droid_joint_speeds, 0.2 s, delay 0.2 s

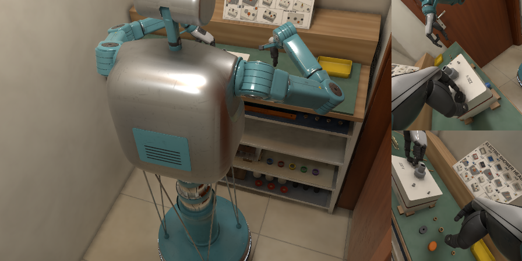R joints 42 44 -36 115 44 -79 25, 499 -216 978, 0 0 -100, 94 34 0, 25, tips 15 19 124, 16 75 126, 6 44 74. L joints 71 28 -73 71 97 -63 -52, 535 94 931, 0 0 -100, -9 100 0, 21, tips 15 -22 124, 15 -73 125, 6 -44 74. Torso joints 351. Base. Camera -765 -413 1984, 60 29 -74, 32 -94 -10

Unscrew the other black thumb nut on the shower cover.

[0.00, 0.00, 0.00, 0.00, 0.00, 0.00, 0.00, 0.74, 0.000, 0.000, 0.000, 0.000, 0.000, 0.000, 0.000, 0.000, 0.000, 0.00, 0.00, 0.00, 0.00, 0.00, 0.00, 0.00, 0.88, 0.000, -0.012, 0.000, 0.000, 0.008, 0.000, 0.000, 0.000, 0.000, 0.000, 0.000, 0.000, 0.00]
